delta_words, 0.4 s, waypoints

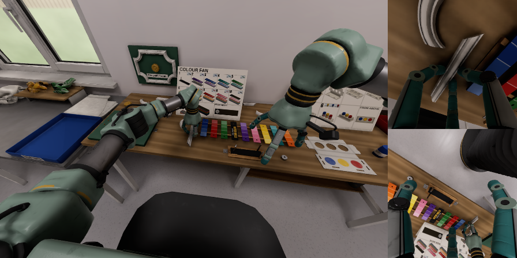R 244 314 264, 0 100 0, -100 0 8, 142, tips 0 -82 147, 71 41 147, -71 41 147. L -8 530 515, 0 100 0, 63 0 77, 25, tips 0 20 146, 21 -12 147, -16 -8 146. Base. Head 7 44. Camera 546, 0 70 72, 100 0 0

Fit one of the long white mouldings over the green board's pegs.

R right 0 tipaway 0 L left 4 up 46 near 1 tipaway 0 close 15t500496499i490505497m506499499
